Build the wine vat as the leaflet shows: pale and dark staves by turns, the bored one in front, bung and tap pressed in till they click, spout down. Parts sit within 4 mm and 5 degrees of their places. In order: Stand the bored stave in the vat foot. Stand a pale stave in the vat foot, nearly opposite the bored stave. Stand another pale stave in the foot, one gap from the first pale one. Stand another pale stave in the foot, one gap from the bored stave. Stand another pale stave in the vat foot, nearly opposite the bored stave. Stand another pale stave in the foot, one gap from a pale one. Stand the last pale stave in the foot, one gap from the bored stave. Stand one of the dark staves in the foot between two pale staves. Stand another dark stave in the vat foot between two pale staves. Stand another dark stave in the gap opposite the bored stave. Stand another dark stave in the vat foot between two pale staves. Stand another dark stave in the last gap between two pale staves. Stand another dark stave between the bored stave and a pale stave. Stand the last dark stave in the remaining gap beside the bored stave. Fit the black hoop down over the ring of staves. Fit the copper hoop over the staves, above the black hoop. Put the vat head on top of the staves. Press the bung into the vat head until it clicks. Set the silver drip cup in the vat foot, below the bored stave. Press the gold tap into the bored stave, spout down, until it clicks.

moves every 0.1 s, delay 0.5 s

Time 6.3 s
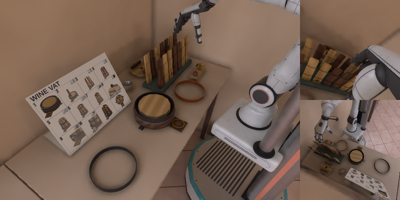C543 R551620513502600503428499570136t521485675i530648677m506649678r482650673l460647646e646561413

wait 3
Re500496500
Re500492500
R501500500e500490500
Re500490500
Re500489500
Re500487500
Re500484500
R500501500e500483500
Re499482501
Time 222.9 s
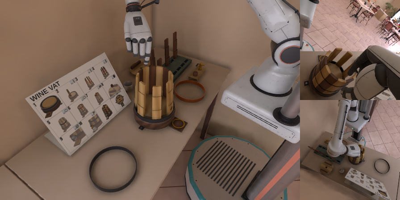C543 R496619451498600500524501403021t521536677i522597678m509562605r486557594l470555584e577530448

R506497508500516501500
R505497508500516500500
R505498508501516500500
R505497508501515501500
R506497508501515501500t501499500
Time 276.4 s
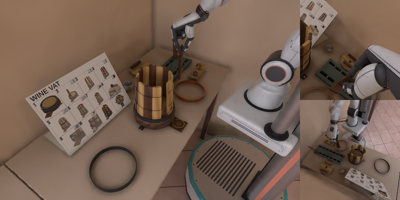C543 R540626485503600502409502542000t521550676i523577678m509564590r485561580l469560572e647528416

R500497461499495500500
R499496462499494500500
R498497461499493500500
R496497462498492500500
R495497462498491500500
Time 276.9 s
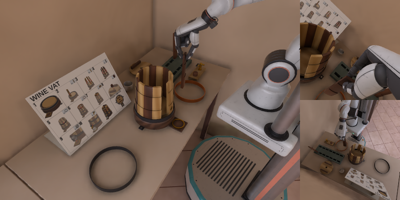C543 R542625464503600502407502537000t521550676i523577678m509564590r485561580l469560572e662532412

R492498466498491500500
R488499473499492501500t503514495
R485500481499494501500
R483501487498496501500
R484502492498497501500
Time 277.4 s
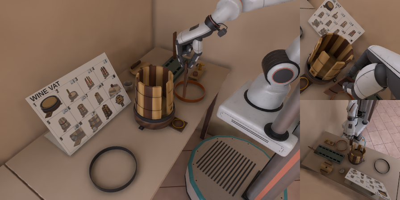C543 R541623443502600503403501525000t521550676i523577678m509564590r485561580l469560572e672535417

R488502495499498501500
R493500498
hold
hold
hold
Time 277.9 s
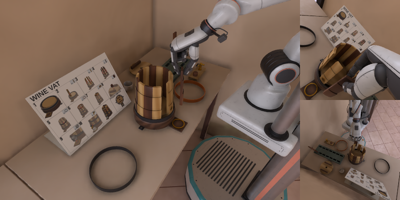C543 R534624431501600503401501513000t522550676i523577678m509564590r485561580l469560572e668533423

R500499500
hold
R499500501
R499501501500500501500
R498502501500500502500
